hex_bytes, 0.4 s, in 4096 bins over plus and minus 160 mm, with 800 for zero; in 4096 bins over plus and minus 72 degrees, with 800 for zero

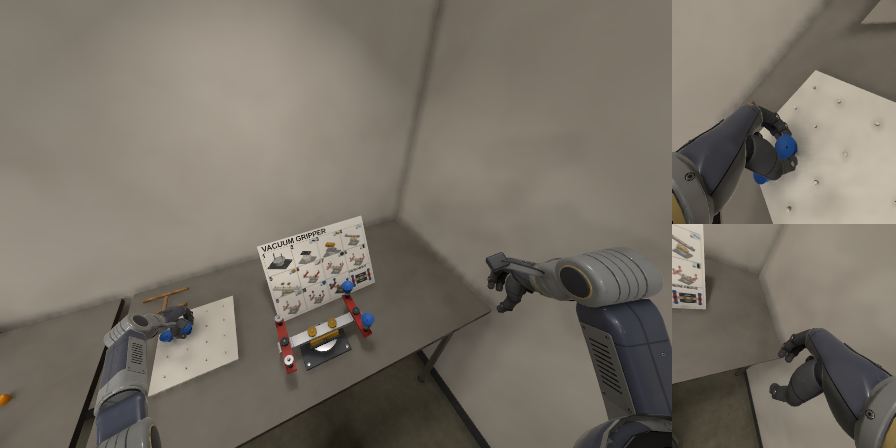R 366 436 298, 0 100 0, 33 0 94, 44, tips 15 18 124, 24 76 125, 6 76 125, -10 40 66, -22 39 59. L -521 764 392, 0 100 0, 15 0 -99, 29, tips 15 -23 124, 24 -67 125, 6 -68 125, -10 -40 65, -21 -40 58. Base. Camera 802, 0 61 79, 100 0 0

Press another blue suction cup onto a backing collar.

8008008008008008008A2800800800800800800800800800800800800800800800800800800800800800DB78037CD7F28028238027F681F7F58018017DE80A7F27EF800800800
